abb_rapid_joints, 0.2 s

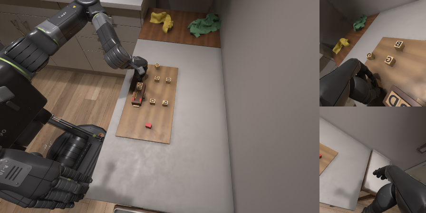R joints 132 32 -84 119 -92 95 -93, 421 -62 251, 0 0 -100, 100 0 0, 96, tips 15 -12 123, 21 106 124, 4 106 125, -13 107 122, -28 104 102. L joints 132 80 -128 128 -123 100 -61, 391 439 37, 0 0 -100, -29 -96 0, 9, tips 15 -28 124, 15 -62 125, 6 -43 72, -10 -40 63, -21 -39 57. Torso joints 180. Camera 636 -21 638, -14 46 -87, 95 32 2
T_ROB_R: MoveAbsJ [131.8,31.7,-84.4,119.0,-92.0,94.7,-93.1], vmax, fine, tool0;
T_ROB_R: g_MoveTo 96.0;
T_ROB_R: Set_thumb [15.0,-11.9,123.1];
T_ROB_R: Set_index [21.1,105.6,124.2];
T_ROB_R: Set_middle [3.9,106.2,125.3];
T_ROB_R: Set_ring [-12.5,106.7,121.6];
T_ROB_R: Set_little [-28.2,104.4,102.2];
T_ROB_L: MoveAbsJ [131.6,80.4,-128.3,128.3,-122.6,100.3,-60.9], vmax, fine, tool0;
T_ROB_L: g_MoveTo 9.3;
T_ROB_L: Set_thumb [15.2,-28.3,124.1];
T_ROB_L: Set_index [15.4,-61.7,124.8];
T_ROB_L: Set_middle [6.2,-43.4,71.8];
T_ROB_L: Set_ring [-10.0,-40.1,63.4];
T_ROB_L: Set_little [-21.0,-39.1,57.2];
Set_torso [180.0];

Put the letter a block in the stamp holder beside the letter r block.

T_ROB_R: MoveAbsJ [132.3,31.7,-84.0,118.8,-91.6,95.0,-93.2], vmax, fine, tool0;
T_ROB_L: MoveAbsJ [133.1,80.9,-125.7,128.8,-120.7,102.9,-62.6], vmax, fine, tool0;
T_ROB_L: g_MoveTo 0.0;
T_ROB_L: Set_thumb [17.2,-48.3,118.2];
T_ROB_L: Set_index [18.5,-43.7,118.5];
T_ROB_L: Set_middle [6.3,-43.4,68.8];
T_ROB_L: Set_ring [-10.0,-40.1,60.4];
T_ROB_L: Set_little [-20.0,-39.1,54.2];
Set_torso [176.9];
